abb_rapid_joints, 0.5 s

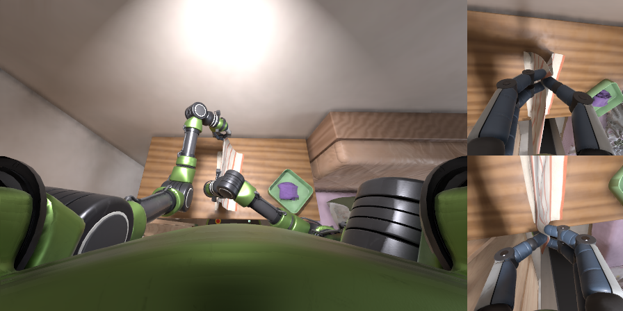R joints -58 -16 124 16 -76 150, 237 66 1023, 3 -6 -100, -5 -100 6, 0, tips 0 -5 142, 12 7 144, -12 7 144. L joints -8 13 90 48 -92 100, 546 55 1017, 5 -15 -99, -5 -99 14, 0, tips 0 5 145, 12 -7 146, -12 -6 146. Torso joints 806. Base. Head 0 66. Camera 92 0 1789, 41 0 -91, 0 -100 0
T_ROB_R: MoveAbsJ [-57.9,-15.7,124.2,16.0,-75.5,150.5], vmax, fine, tool0;
T_ROB_R: g_MoveTo 0.0;
T_ROB_R: Set_thumb [0.0,-5.3,141.6];
T_ROB_R: Set_index [11.5,7.0,144.1];
T_ROB_R: Set_middle [-11.5,7.2,144.1];
T_ROB_L: MoveAbsJ [-7.9,12.5,90.0,47.7,-92.1,100.2], vmax, fine, tool0;
T_ROB_L: g_MoveTo 0.0;
T_ROB_L: Set_thumb [0.0,5.2,144.5];
T_ROB_L: Set_index [11.5,-6.7,146.0];
T_ROB_L: Set_middle [-11.5,-6.3,146.3];
Set_torso [806.2];
Set_base [0.0,0.0,0.0];
Set_head [0.0,66.0];

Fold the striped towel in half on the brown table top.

T_ROB_R: MoveAbsJ [-58.0,-14.8,133.5,10.8,-93.1,152.1], vmax, fine, tool0;
T_ROB_R: Set_thumb [0.0,9.7,133.5];
T_ROB_R: Set_index [11.5,-5.3,138.2];
T_ROB_R: Set_middle [-11.5,-5.6,138.1];
T_ROB_L: MoveAbsJ [-10.7,12.2,97.1,51.1,-91.1,105.8], vmax, fine, tool0;
T_ROB_L: Set_thumb [0.0,-17.7,130.5];
T_ROB_L: Set_index [11.5,11.1,137.0];
T_ROB_L: Set_middle [-11.5,12.4,136.5];
Set_base [0.1,-0.1,0.0];
Set_head [0.1,65.9];
